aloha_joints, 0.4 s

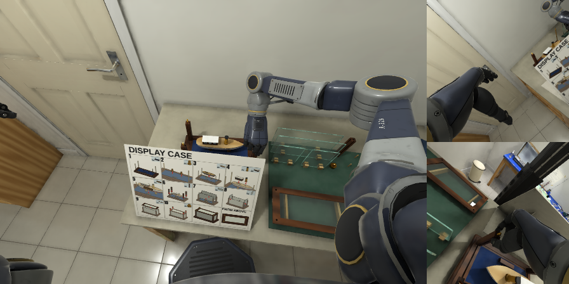R joints 32 80 -111 60 116 -98 -142, 432 -218 949, -4 0 -100, -98 20 4, 5, tips 15 34 124, 16 62 125, 7 44 66, -10 42 58, -21 41 53. L joints 93 68 -44 101 99 -95 -26, 381 407 1231, 18 -11 -98, -85 49 -21, 96, tips 15 12 123, 21 -106 124, 4 -106 125, -13 -107 122, -28 -104 102. Torso joints 690. Base. Head -9 56. Camera 103 -9 1539, 54 -8 -83, -15 -99 0
[1.619, 1.192, -0.760, 1.769, 1.732, -1.653, -0.451, 1.00, 0.015, 0.012, 0.123, 0.021, -0.106, 0.124, 0.004, -0.106, 0.125, -0.013, -0.107, 0.122, -0.028, -0.104, 0.102, 0.555, 1.403, -1.929, 1.052, 2.032, -1.718, -2.477, 0.05, 0.015, 0.034, 0.124, 0.016, 0.062, 0.125, 0.007, 0.044, 0.066, -0.010, 0.042, 0.058, -0.021, 0.041, 0.053, 0.690, 0.000, 0.000, 0.000, -0.148, 0.986]

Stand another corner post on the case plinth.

[1.617, 1.197, -0.758, 1.765, 1.735, -1.654, -0.449, 1.00, 0.015, 0.012, 0.123, 0.021, -0.106, 0.124, 0.004, -0.106, 0.125, -0.013, -0.107, 0.122, -0.028, -0.104, 0.102, 0.559, 1.398, -1.920, 1.048, 2.031, -1.719, -2.459, 0.00, 0.016, 0.039, 0.123, 0.016, 0.056, 0.123, 0.006, 0.044, 0.065, -0.010, 0.042, 0.058, -0.021, 0.041, 0.053, 0.689, 0.000, 0.000, 0.001, -0.148, 0.986]
